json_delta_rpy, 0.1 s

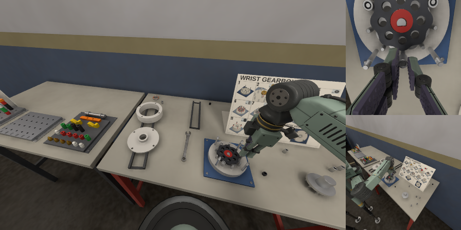R 528 -206 92, 0 0 -100, 100 -5 0, 12. Base. Head 12 42. Camera 238 17 488, 73 15 -67, 21 -98 0

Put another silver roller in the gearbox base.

{"arm": {"position": {"x": 0.8, "y": 0.6, "z": -1.1}, "rotation": {"roll": -0.3, "pitch": 0.2, "yaw": 0.0}, "grip": 0.00}}
